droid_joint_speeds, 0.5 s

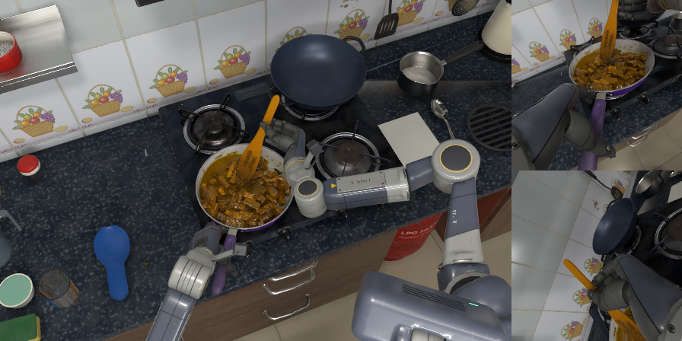R joints 21 97 -104 92 16 -73 -153, 671 -50 322, 87 50 -1, 47 -82 -34, 0, tips 18 39 124, 20 53 125, 3 51 125, -12 48 121, -27 48 109. L joints 62 62 -73 119 60 -76 49, 455 138 189, -4 -37 -93, -99 10 0, 94, tips 15 8 124, 24 -102 126, 6 -101 125, -10 -40 66, -21 -39 59. Torso joints 602. Base. Camera -46 237 1351, 50 -18 -85, -37 -93 -2

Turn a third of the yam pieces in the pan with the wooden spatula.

[-0.16, 0.05, 0.07, -0.04, 0.11, -0.13, -0.06, 1.00, -0.003, 0.002, 0.000, 0.000, 0.000, 0.000, 0.000, 0.003, 0.002, 0.000, 0.000, 0.000, 0.000, 0.000, 0.000, 0.00, 0.00, 0.00, 0.00, 0.00, 0.00, 0.00, 0.03, 0.000, 0.000, 0.000, 0.000, 0.000, 0.000, 0.000, 0.000, 0.000, 0.000, 0.000, 0.000, 0.000, 0.000, 0.000, 0.000, 0.000, 0.000, 0.000]
